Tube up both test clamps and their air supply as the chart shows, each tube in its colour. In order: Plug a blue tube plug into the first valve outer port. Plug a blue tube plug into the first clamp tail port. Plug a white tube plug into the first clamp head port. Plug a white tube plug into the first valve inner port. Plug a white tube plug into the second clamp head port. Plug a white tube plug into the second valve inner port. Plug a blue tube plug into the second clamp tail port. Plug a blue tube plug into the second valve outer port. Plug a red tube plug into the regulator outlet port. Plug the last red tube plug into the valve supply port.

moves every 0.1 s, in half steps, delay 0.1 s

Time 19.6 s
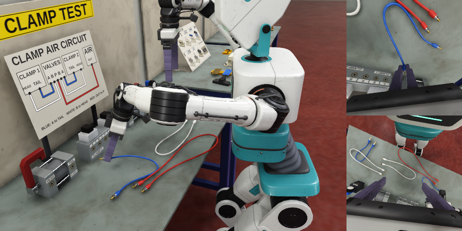C527 R494592519500600500484500401128e534538581 L433652472462593500500500400013e493572408

L486504558501558498500
L480510552501548498500
L472512537500528500500
L471512520500510500500
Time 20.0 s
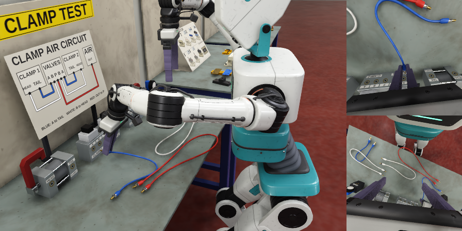C527 R494592519500600500484500401128e534538582 L429654484467593514461501408013e491575411

L482506509
hold
L498500499
hold
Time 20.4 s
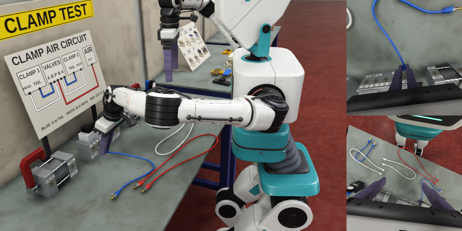C527 R494592519500600500484500401128e534538582 L426655486467593515460501408013e489577414

L497500501
L493500508
L485502514
L483502514
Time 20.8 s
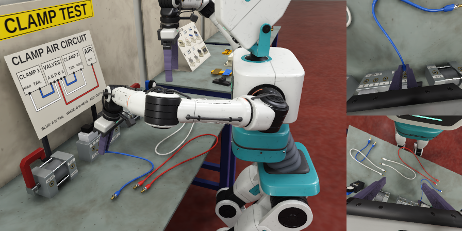C527 R494592519500600500484500401128e534538582 L425655487467593515460501408013e489578415

L487502509499500502500
L489500507
L490500505
L488498505
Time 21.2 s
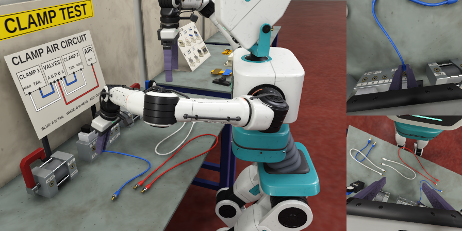C527 R494592519500600500484500401128e534538582 L422655489466593515460500408013e487579418

L486498504e498496512
L486500506
L481500509
L478500510
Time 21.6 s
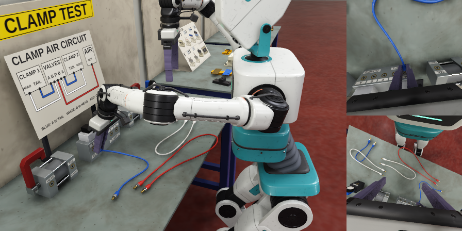C527 R494592519500600500484500401128e534538581 L420655490467593515460500408013e487579421

L474500511
hold
L481500507
hold
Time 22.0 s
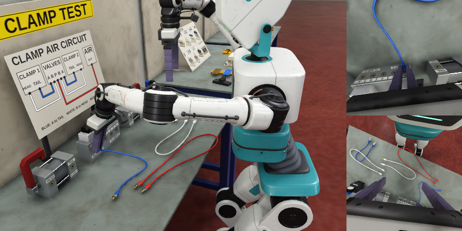C527 R495592519500600500484500401128e534538581 L419655490469594514460500408013e486580424

hold
hold
L493500502
L503500497
L505500497
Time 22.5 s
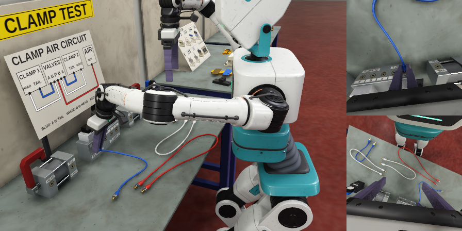C527 R494592519500600500484500401128e534538582 L419655490467593514460500408013e486579423

L505498497
hold
R501500498 L505498497
hold
R502500501 L505498497501500498517
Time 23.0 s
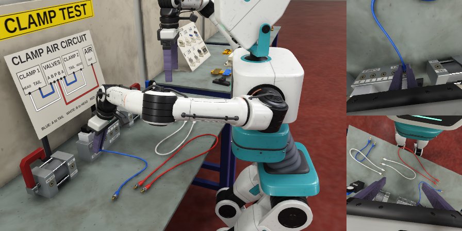C527 R494592519500600500484500401128e534538581 L419655490466593515460500409013e487579421

L503498499
L501498498
hold
hold
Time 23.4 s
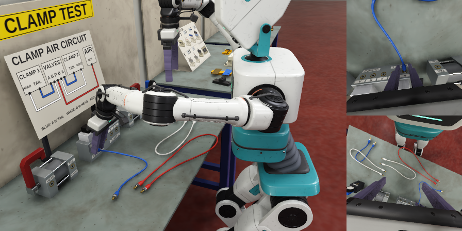C527 R494592519500600500484500401128e534538582 L419655490467593515460501409030e487579421

hold
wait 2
L509476497
L518452491500496500500
L528446471499476502500e517458474
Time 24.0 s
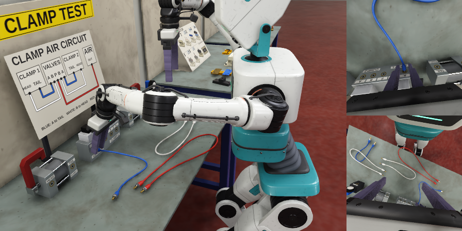C527 R494592519500600500484500401128e534538582 L420653490467593515460501409030e487578421

L535458448501456504500e523450465
L535476433501442504500
L534494431501434504500
L532506430499430504500
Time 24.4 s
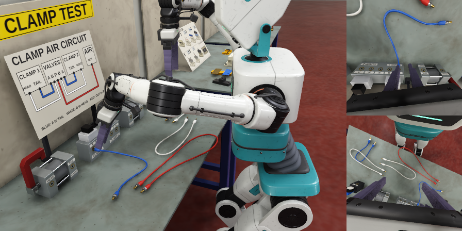C527 R494592519500600500484500401128e534538582 L426644480461592505487500401030e492569413

L530510430498428506500e507482498
L528512429498428506500e505484504
L530514430496430505500e501490509
L530514432496430505500e497498510
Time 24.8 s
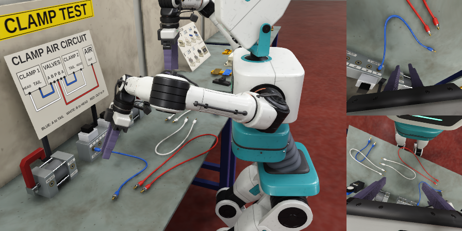C527 R494592519500600500484500401128e534538582 L433646465460590483539501408030e494565412

L530514432494428505500e495502509
L530516430495428503500e495504511
L530516432495430503500
L528518437495436503500
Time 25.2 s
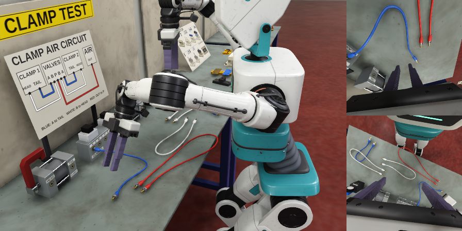C527 R494592519500600500484500401128e534538582 L440649450472588461581500441030e493566413

L523522446496446501500
L515528465496466501500
L507530485497484501500
L501520496
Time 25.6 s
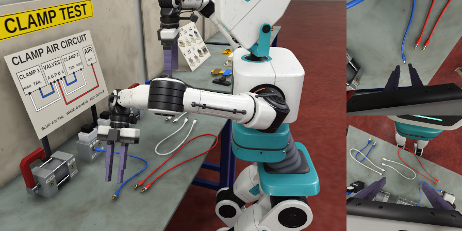C527 R494592519500600500484500401128e534538582 L445654439488586451597500477030e492569413

hold
hold
hold
L502510501
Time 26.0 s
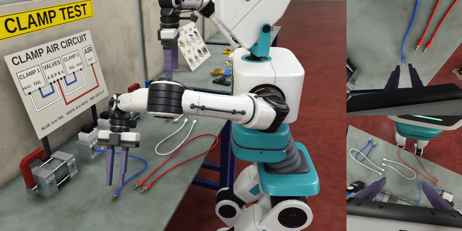C527 R494592519500600500484500401128e534538582 L445656438489586450598500479030e491571414

L500522500498500499500
L500536500
L499540502497498501500e487536507
L500532500497498501500
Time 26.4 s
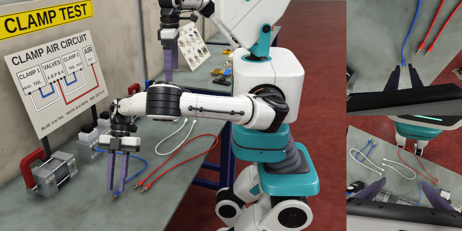C527 R494592519500600500484500401128e534538582 L445662438489585449598500479030e490573415

L498520499
L500510500
hold
hold
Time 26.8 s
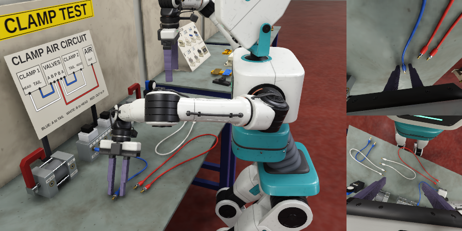C527 R494592519500600500484500401128e534538582 L445666438489585448598500480030e489577415

L500502500500500500470
hold
hold
hold
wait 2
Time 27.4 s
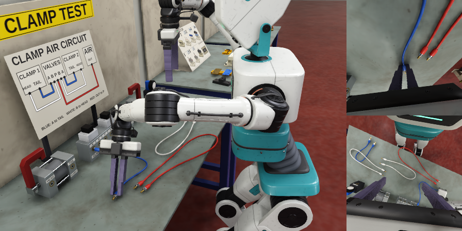C527 R494592519500600500484500401128e534538582 L445666438489585448598500480013e489577415

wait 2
L501474498
L498448499500506500500
L487442509503528499500
L476452518505550497500
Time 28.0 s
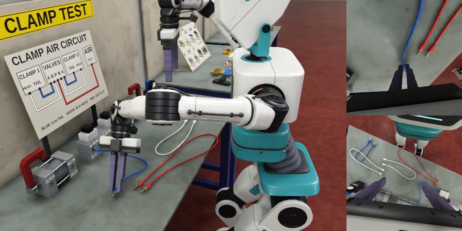C527 R494592519500600500484500401128e534538582 L445660438488585448598500478013e490575414

L468468522508564496500e521476465
L468482523508568496500e523482459
L468492523506570494500
L467496525506572494500
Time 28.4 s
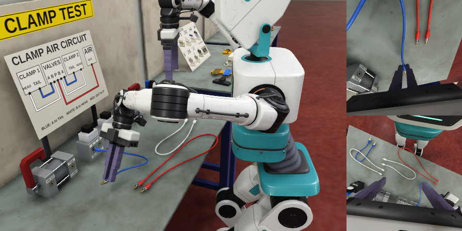C527 R494592519500600500484500401128e534538582 L439653442470587462579500438013e494570406

L467498525506572494500
L468498523504570493500e518508464
L468500523502570492500e515506473
R500500500 L467500525502572492500
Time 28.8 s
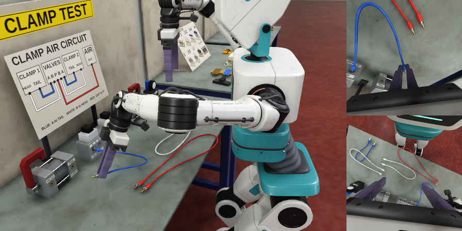C527 R494592519500600500484500401128e534538582 L432652448460591485536500407013e498572397

L465500525500572492500
L463500524500570492500
L458504527498562493500
L456508528497552495500
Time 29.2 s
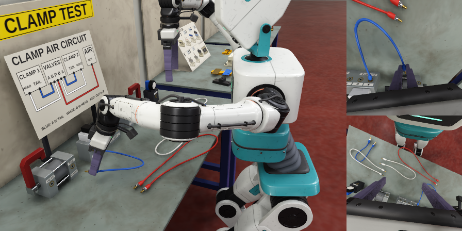C527 R494592519500600500484500401128e534538582 L424652453464593507484501401013e499575395

L459512523499530497500
L466512517
L481508509499502502500
hold
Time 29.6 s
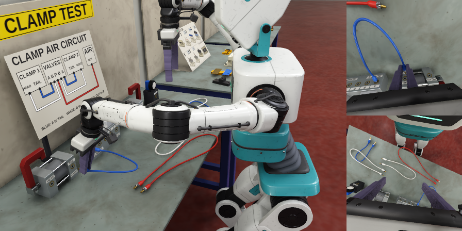C527 R494592519500600500484500401128e534538582 L415655458469594514460501408013e494580402

L500500500
hold
L497500501
L491500508
